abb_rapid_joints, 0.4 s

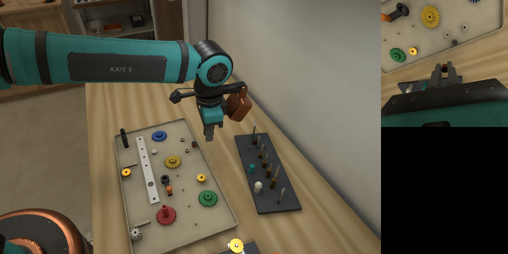R joints -9 15 89 0 76 8, 792 114 889, 0 1 -100, 0 100 1, 15. Camera 674 -363 1381, 10 72 -69, 98 -18 -4
MoveAbsJ [-8.8,14.7,89.2,0.3,75.9,8.4], vmax, fine, tool0;
g_MoveTo 14.9;

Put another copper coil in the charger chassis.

MoveAbsJ [-7.1,23.2,71.2,0.4,85.4,26.0], vmax, fine, tool0;
g_MoveTo 0.2;
